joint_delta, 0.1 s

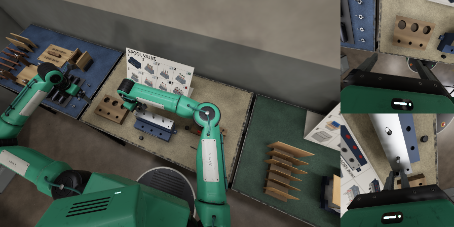R joints 94 -13 -93 74 -85 88 11, 501 229 136, 0 0 -100, -97 25 0, 18. L joints 91 88 -74 113 97 -106 19, 434 519 231, 0 0 -100, -10 -100 0, 110. Torso joints 592. Base. Camera 209 -113 942, 36 18 -92, 31 -95 -7

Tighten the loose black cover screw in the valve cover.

R496500505501494505232500 B500500500
